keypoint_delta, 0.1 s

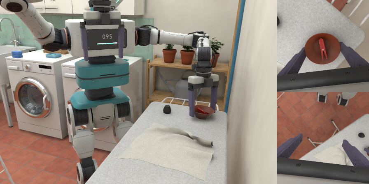R -132 179 889, 0 100 0, 91 0 42, 128. L 295 439 943, 5 99 -11, 93 -1 38, 103. Camera 1345, 0 35 94, 100 -1 0

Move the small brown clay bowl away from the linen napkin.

R500500500 L501502501522500509476500490
